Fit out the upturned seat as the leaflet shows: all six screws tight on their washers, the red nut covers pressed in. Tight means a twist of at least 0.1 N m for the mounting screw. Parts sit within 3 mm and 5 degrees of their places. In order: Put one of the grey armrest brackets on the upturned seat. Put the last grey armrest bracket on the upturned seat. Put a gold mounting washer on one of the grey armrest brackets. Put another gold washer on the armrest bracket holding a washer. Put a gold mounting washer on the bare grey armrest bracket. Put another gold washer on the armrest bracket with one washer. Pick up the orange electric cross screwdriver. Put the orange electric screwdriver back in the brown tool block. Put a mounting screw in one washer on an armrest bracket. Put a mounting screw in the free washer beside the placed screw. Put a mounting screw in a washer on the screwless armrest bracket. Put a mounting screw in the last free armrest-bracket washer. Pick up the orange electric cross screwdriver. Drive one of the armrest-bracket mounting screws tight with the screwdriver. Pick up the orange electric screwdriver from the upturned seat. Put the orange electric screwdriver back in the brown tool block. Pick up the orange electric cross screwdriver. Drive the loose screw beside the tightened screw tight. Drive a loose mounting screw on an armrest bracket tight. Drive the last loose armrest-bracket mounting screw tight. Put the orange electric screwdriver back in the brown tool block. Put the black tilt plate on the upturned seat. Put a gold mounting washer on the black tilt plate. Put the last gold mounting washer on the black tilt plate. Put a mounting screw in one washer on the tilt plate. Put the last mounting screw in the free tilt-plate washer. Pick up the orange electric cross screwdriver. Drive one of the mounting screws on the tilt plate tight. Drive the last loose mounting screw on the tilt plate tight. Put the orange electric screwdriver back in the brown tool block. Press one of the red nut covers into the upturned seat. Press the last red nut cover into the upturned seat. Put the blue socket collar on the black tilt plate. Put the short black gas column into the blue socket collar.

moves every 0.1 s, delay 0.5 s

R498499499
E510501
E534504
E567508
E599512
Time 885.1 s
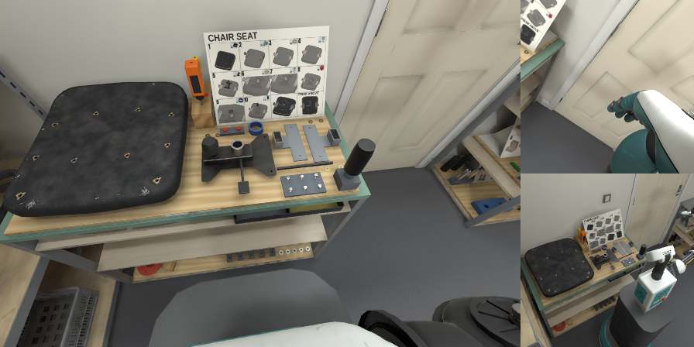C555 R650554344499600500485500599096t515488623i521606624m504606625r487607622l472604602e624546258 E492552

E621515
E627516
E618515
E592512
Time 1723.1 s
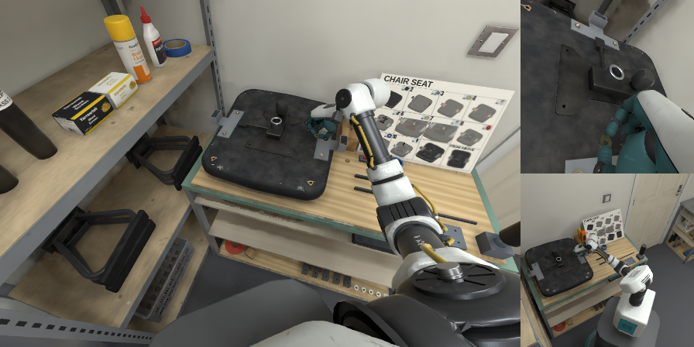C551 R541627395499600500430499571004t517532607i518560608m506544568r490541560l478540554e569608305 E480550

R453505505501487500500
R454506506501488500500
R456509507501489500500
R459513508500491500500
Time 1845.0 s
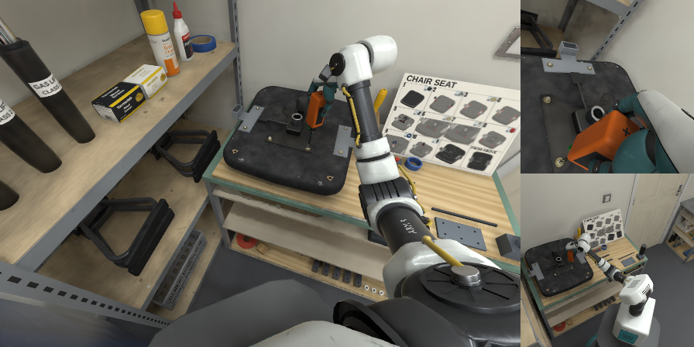C552 R545602396497600502458497591035t515520624i524570625m507571625r490543556l478542551e565601310 E480550

hold
hold
hold
hold
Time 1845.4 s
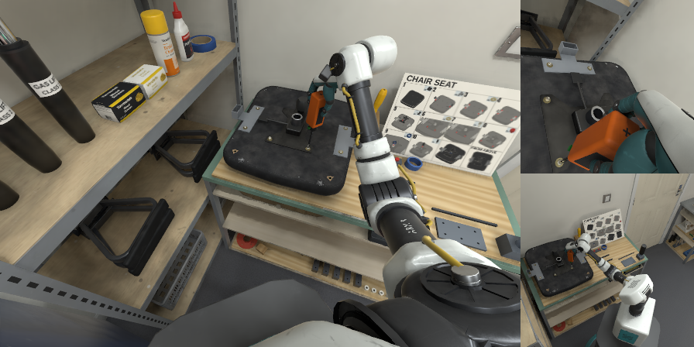C552 R545602396497600502458497591035t514520624i524570626m507571625r490543556l478542551e565602309 E480550

hold
hold
hold
Rt504534489
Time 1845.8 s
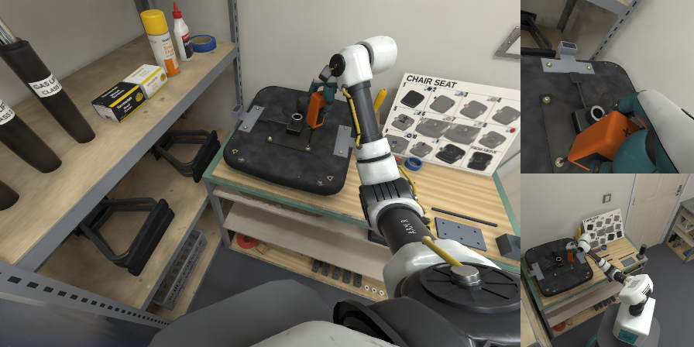C552 R545602396497600502459497591035t514520624i524570626m507571625r490543556l478542551e565602309 E480550

hold
hold
hold
hold
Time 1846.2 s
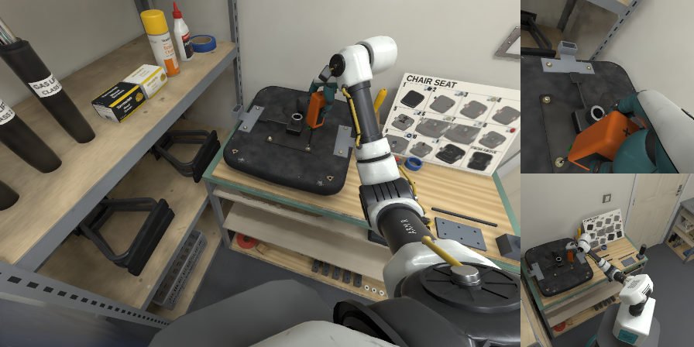C552 R545602396497600502459497591035t514520624i524570626m507571625r490543556l478542551e565602309 E480550

hold
hold
hold
hold
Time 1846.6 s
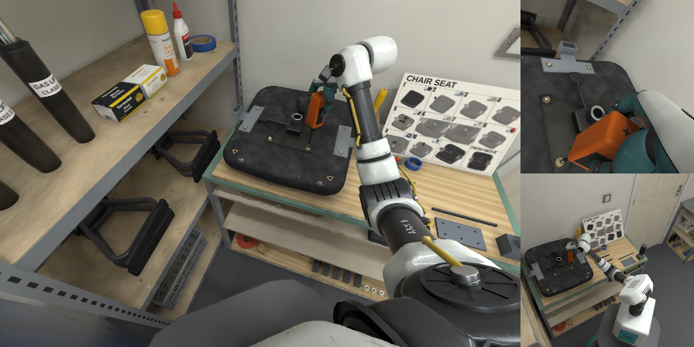C552 R545602396497600502459497591035t514520624i524570626m507571625r490543556l478542551e565602309 E480550

hold
hold
R500500498500501500500
hold
